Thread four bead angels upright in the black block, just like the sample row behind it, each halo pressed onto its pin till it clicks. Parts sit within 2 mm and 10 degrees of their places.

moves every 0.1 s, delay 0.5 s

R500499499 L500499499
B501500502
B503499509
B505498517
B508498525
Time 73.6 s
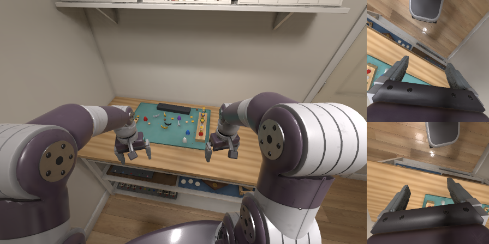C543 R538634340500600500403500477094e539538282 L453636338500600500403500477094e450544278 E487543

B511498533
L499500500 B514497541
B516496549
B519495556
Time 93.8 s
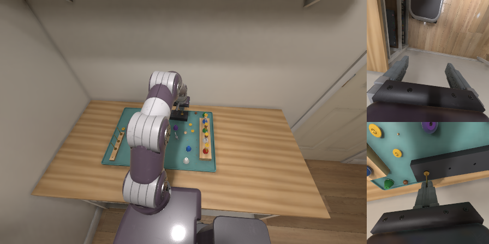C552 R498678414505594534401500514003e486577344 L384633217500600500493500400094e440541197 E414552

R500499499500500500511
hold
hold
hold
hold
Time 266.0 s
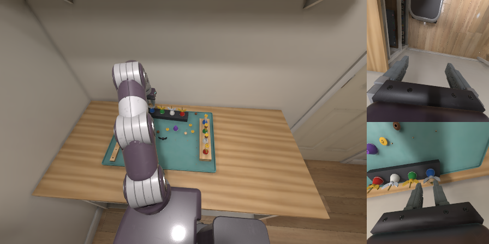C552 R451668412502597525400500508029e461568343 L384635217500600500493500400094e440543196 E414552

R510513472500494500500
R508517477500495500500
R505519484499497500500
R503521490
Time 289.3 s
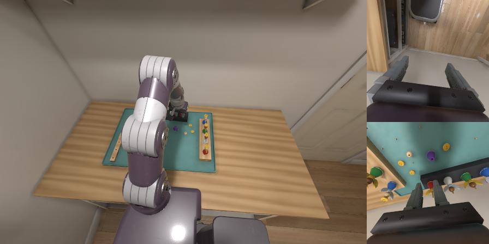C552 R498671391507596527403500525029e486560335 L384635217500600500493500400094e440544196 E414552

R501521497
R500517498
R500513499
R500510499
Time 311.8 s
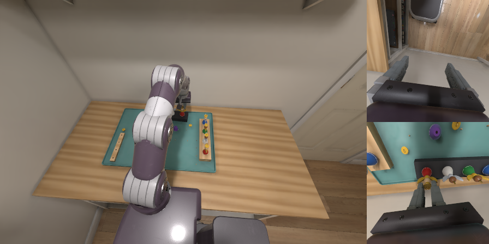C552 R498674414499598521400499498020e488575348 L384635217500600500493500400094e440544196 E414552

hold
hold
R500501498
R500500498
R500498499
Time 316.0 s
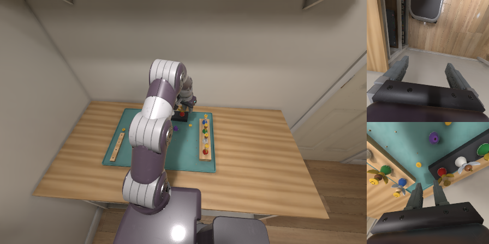C552 R508669401511598517417500556029e489567341 L384635217500600500493500400094e440544196 E414552

R503521495500514500500
R502521497500508500500
R501519499
R500516499
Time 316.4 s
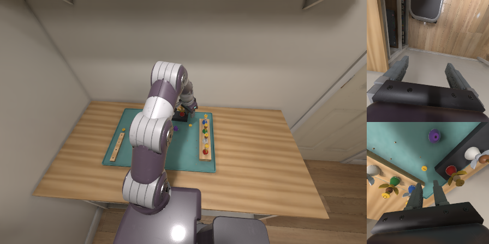C552 R511675397516598513434500575029e490569342 L384635217500600500493500400094e440544196 E414552

R500513499
R499510499
R499507500
R500503499
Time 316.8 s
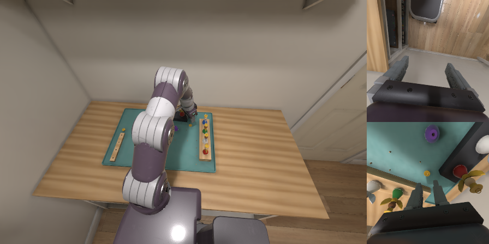C552 R512685396517598511445500584029e491576345 L384635217500600500493500400094e440544196 E414552

R500500499
hold
hold
hold
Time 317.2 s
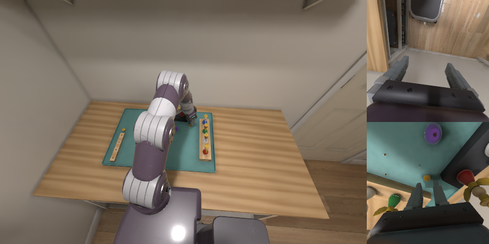C552 R512690396517598511445500583029e491580347 L384635217500600500493500400094e440544196 E414552

hold
R500502499
R500506499
R501508499
R501509499
R500509499
R499508499
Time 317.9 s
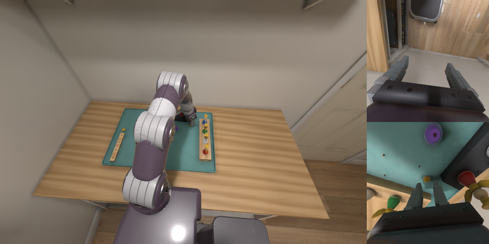C552 R512691396517598511445500583029e491580347 L384635217500600500493500400094e440544196 E414552

R500506499
R500504499
R500502499
hold
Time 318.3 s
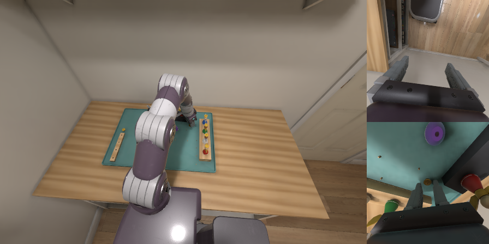C552 R512695396517598511445500583029e492584349 L384635217500600500493500400094e440544196 E414552

hold
R500499499500500500492
hold
R500499499500500500492
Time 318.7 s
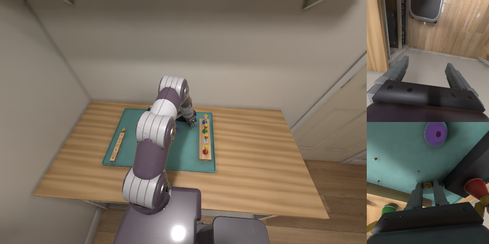C552 R512698396517598511445500583029e492586349 L384635217500600500493500400094e440544196 E414552

hold
R500499499500500500492
hold
hold
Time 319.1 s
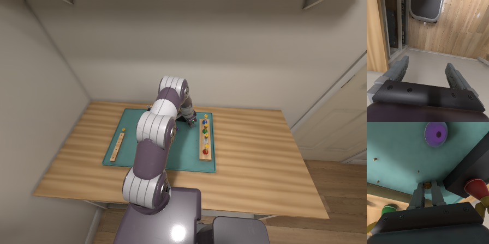C552 R512698396517598511445500583021e492586349 L384635217500600500493500400094e440544196 E414552

R500494499
R500489499
R500486499
R500484499
R499480499
R499477499500499500500
R500474499500494500500
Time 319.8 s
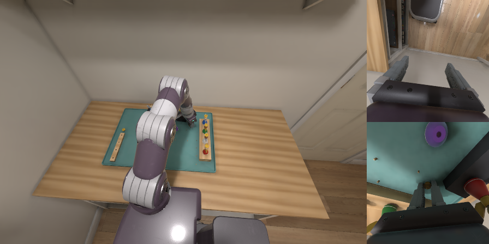C552 R512696396517598511445500583020e492584349 L384635217500600500493500400094e440544196 E414552

R500474499500488500500
R500475500500485500500
R500477500500484500500
R499479500500484500500
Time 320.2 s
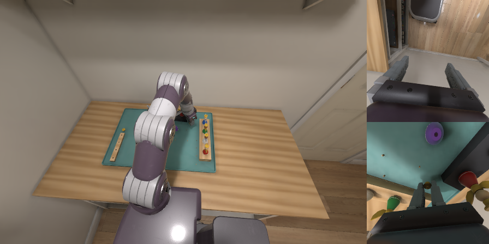C552 R512689396517598511444500583020e491578346 L384635217500600500493500400094e440544196 E414552

R498480501499484500500
R497481502499484500500
R495483503500484500500
R493484504500484500500
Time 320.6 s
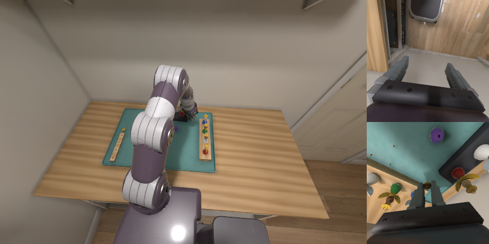C552 R512678396515598515430500571020e491569342 L384635217500600500493500400094e440544196 E414552

R490486505500484500500
R488489507500484501500
R487491508500484501500
R486494508500483500500
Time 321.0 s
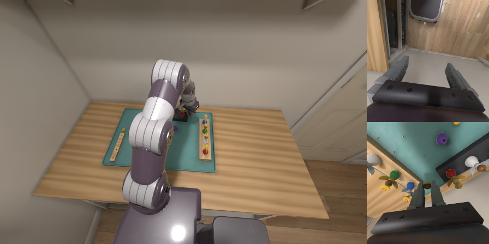C552 R511669397511598517414501552020e491564338 L384635217500600500493500400094e440544196 E414552

R485496508501483500500
R484498509501484500500
R483498510500484500500
R481499511500484501500
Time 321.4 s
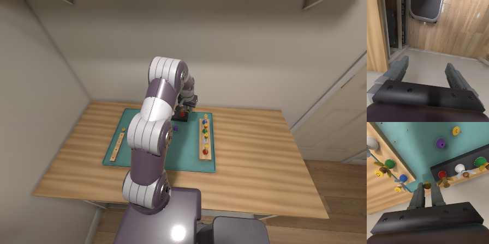C552 R506664400506598519404500529020e489563338 L384635217500600500493500400094e440544196 E414552

R480499511500484501500
R478499512501484500500
R477499513501486500500
R477500514500492500500
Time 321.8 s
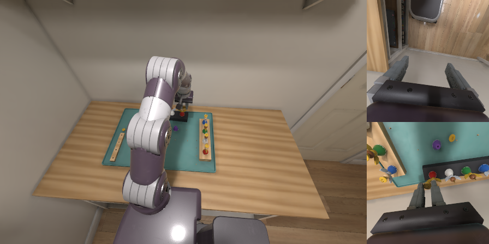C552 R499663404501598521400501503020e487564339 L384635217500600500493500400094e440544196 E414552

R479501513
R484505510
R489510506501500501500
R495511504
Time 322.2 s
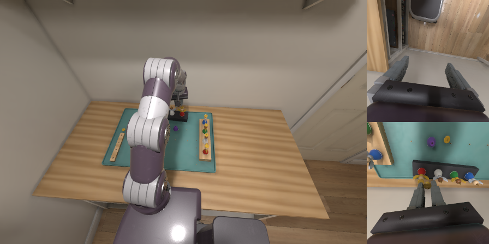C552 R490663410496598520402500478020e483567343 L384635217500600500493500400094e440544196 E414552

R499511501
R500508499
R500506499
hold
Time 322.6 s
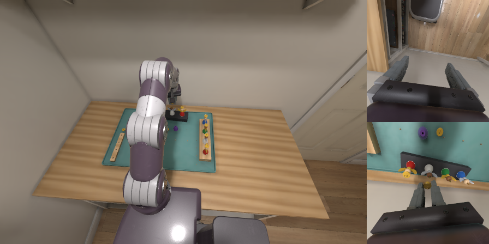C552 R482665415495598520403500474020e480571346 L384635217500600500493500400094e440544196 E414552

hold
hold
hold
hold
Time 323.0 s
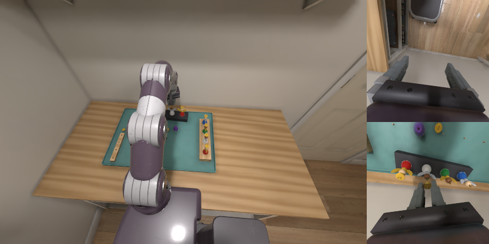C552 R481670416494598520403500474020e480574348 L384635217500600500493500400094e440544196 E414552

hold
R501500498
R501501497
hold
R500500499
R500501499
R500502499
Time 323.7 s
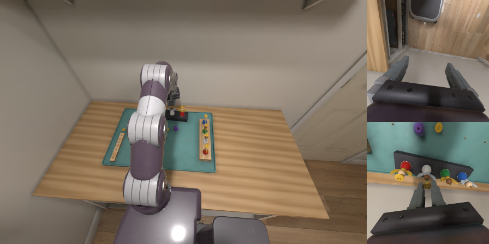C552 R481670416494598520403500474020e480574348 L384635217500600500493500400094e440544196 E414552

R500502499
R500501499
R500501499
R500501499
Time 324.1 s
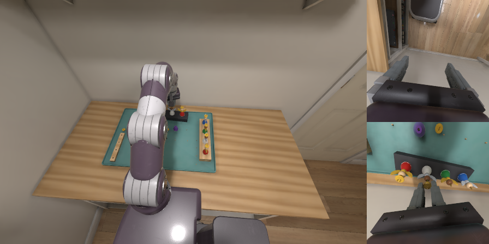C552 R481671416494598520403500474020e480574348 L384635217500600500493500400094e440544196 E414552

R500501499
R501501499
R501501499
R500501498
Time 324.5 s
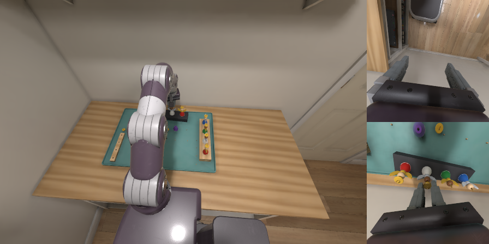C552 R481672416494598520403500474020e480575348 L384635217500600500493500400094e440544196 E414552

R500501498
R500502499
R500503499
R500503499
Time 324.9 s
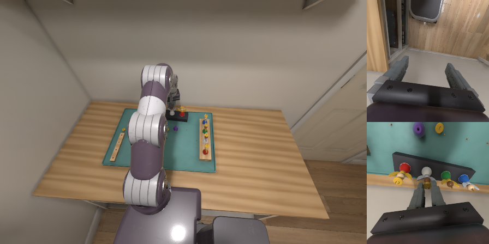C552 R481673416494598520403500474020e480575349 L384635217500600500493500400094e440544196 E414552

hold
hold
R500499499
hold
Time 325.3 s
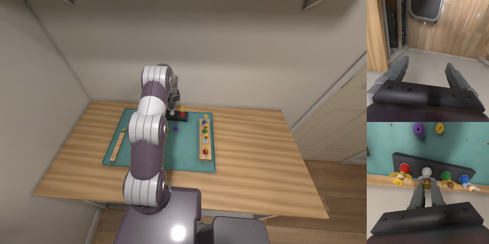C552 R481674416494598521403500474020e480576349 L384635217500600500493500400094e440544196 E414552

hold
hold
hold
hold
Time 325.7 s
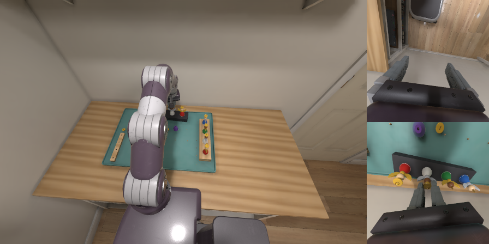C552 R481674416494598520403500474020e480576349 L384635217500600500493500400094e440544196 E414552

hold
R500498499
R500497499
hold
R500497499
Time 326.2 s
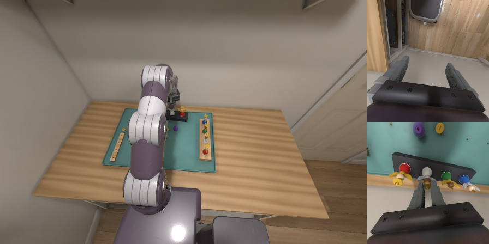C552 R481674416494598520403500474020e480576349 L384635217500600500493500400094e440544196 E414552

hold
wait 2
R500500499
R500501500
R500501499
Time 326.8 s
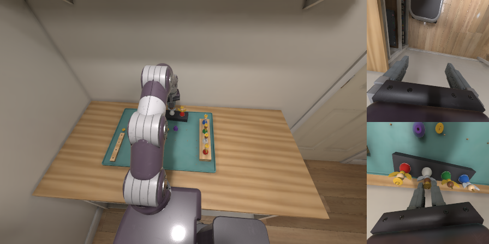C552 R481673416495598520403500474020e480575348 L384635217500600500493500400094e440544196 E414552

R500501499
hold
hold
hold
R500500499500500500514
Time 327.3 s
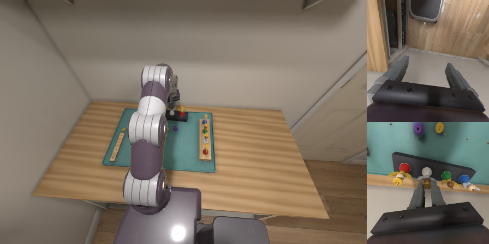C552 R481674416495598520403500474020e480576349 L384635217500600500493500400094e440544196 E414552

R500500499500500500511
hold
hold
hold
hold
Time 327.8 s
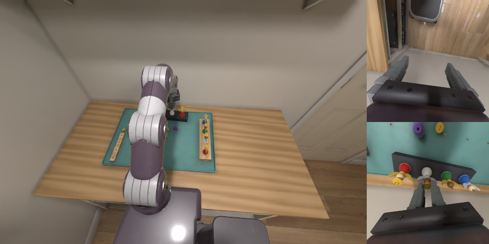C552 R481674416495598520403500474025e480576349 L384635217500600500493500400094e440544196 E414552

R501495499
R501490499
R500486499
R500484498
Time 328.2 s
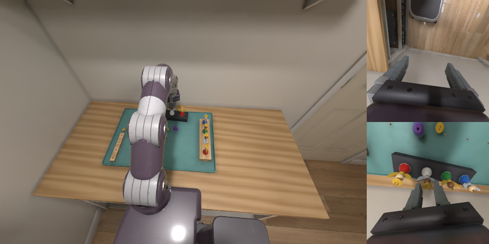C552 R481674416495598520403500474031e480576349 L384635217500600500493500400094e440544196 E414552

R499483495500496500500
R498484490500492500500
R497491483500489500500
R495500476500487500500
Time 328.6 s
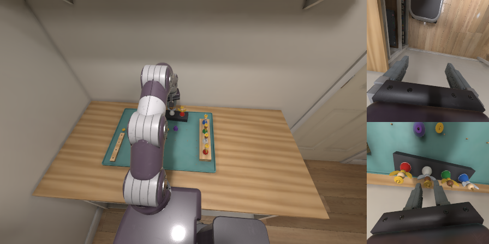C552 R481671416495598520403500474031e480574348 L384635217500600500493500400094e440544196 E414552

R494505474500485500500
R495507475499484500500
R495508477499484500500
R494508478500484500500
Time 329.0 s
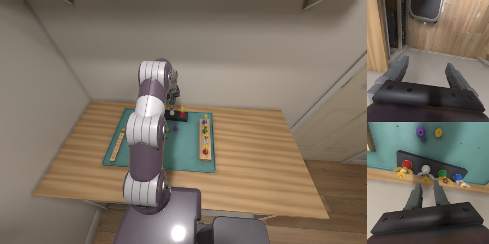C552 R480665412493598520407500464031e480568344 L384635217500600500493500400094e440544196 E414552

R494508477500484500500
R495508477499485500500
R496513478499485500500
R497519481500485500500
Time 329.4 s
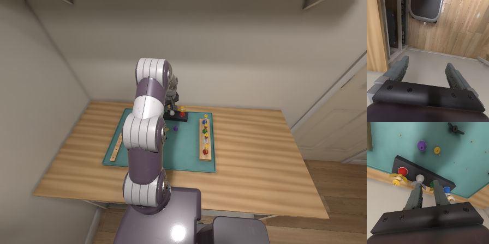C552 R477668401488598518418500443031e480565340 L384635217500600500493500400094e440544196 E414552

R498522485500488500500
R499522489500492500500
R499521494
R499519498
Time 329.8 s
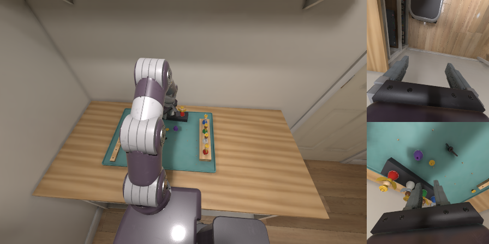C552 R475673392485598514434500425031e480564339 L384635217500600500493500400094e440544196 E414552

R499516499
R500513499
R500510499
R500506499
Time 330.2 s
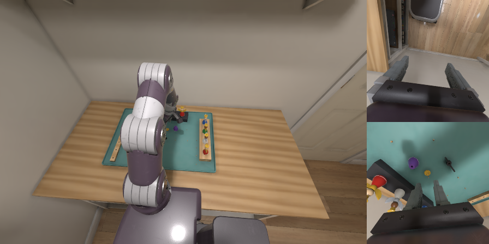C552 R474683387483598512445500417031e480570341 L384635217500600500493500400094e440544196 E414552

R500502499
hold
hold
R500502499
